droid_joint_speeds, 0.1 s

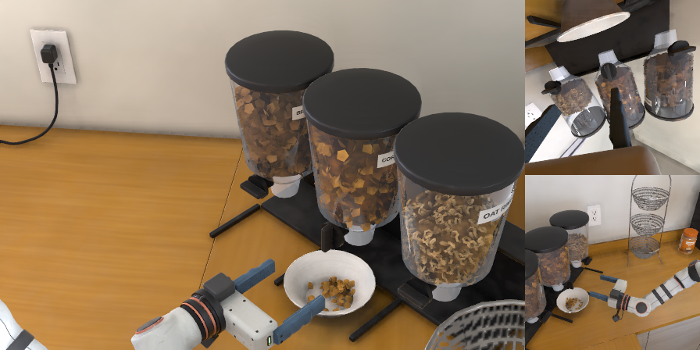R joints -33 52 94 -69 -50 131, 410 -485 143, 79 -62 0, 62 79 0, 96. Torso joints 882. Camera -529 -678 1076, 77 16 -62, 17 -98 -5

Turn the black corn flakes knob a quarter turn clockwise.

[-0.02, 0.00, 0.00, -0.01, -0.01, 0.02, 0.00, 0.000]
